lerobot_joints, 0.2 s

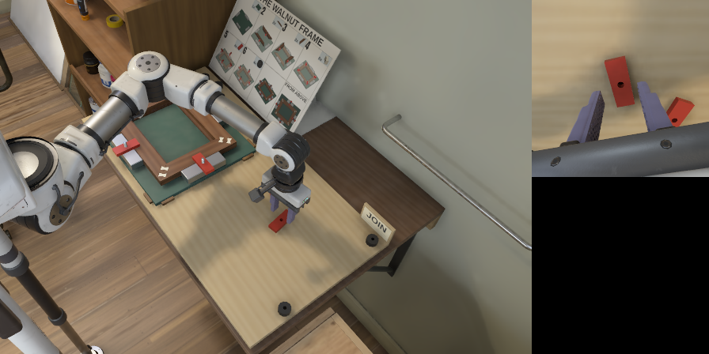R joints -32 97 95 104 84 84 -84, 712 -167 61, 0 0 -100, -22 97 0, 41. Torso joints 687. Base. Camera 260 -658 1028, 39 49 -78, 82 -58 5
{"j1.pos": -32.1, "j2.pos": 97.0, "j3.pos": 94.5, "j4.pos": 103.7, "j5.pos": 84.5, "j6.pos": 84.1, "j7.pos": -84.0, "grip.pos": 37, "t1.pos": 687.1, "forward.pos": 0.0, "left.pos": 0.0, "turn_left.pos": 0.0}

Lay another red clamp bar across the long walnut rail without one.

{"j1.pos": -32.2, "j2.pos": 95.5, "j3.pos": 96.0, "j4.pos": 103.7, "j5.pos": 85.9, "j6.pos": 82.7, "j7.pos": -83.8, "grip.pos": 37, "t1.pos": 687.1, "forward.pos": 0.0, "left.pos": 0.0, "turn_left.pos": 0.0}
